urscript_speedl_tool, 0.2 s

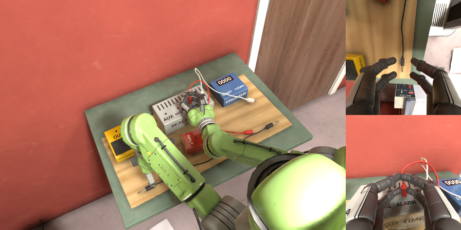R -2 837 709, -33 15 93, 94 0 33, 0, tips 18 -10 145, 18 1 141, -18 12 145, -18 -11 145. L -133 850 406, 0 100 0, 47 0 -88, 30, tips 18 23 147, 18 -23 147, -18 -22 147, -18 23 147. Base. Camera 956, -6 80 60, 100 8 0

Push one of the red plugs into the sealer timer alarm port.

speedl(in_tool([-0.011, 0.004, 0.001, 0.00, 0.00, 0.00]), a=5) # right
rq_move(255) # right
set_thumb([0.000, 0.000, 0.000]) # right
set_index([0.000, 0.000, 0.000]) # right
set_middle([0.000, 0.000, 0.000]) # right
set_ring([0.000, 0.000, 0.000]) # right
speedl(in_tool([0.002, 0.001, -0.001, 0.00, 0.00, 0.00]), a=5) # left
rq_move(195) # left
set_thumb([0.000, 0.000, 0.000]) # left
set_index([0.000, 0.000, 0.000]) # left
set_middle([0.000, 0.000, 0.000]) # left
set_ring([0.000, 0.000, 0.000]) # left
set_base([0.000, 0.000, 0.00])
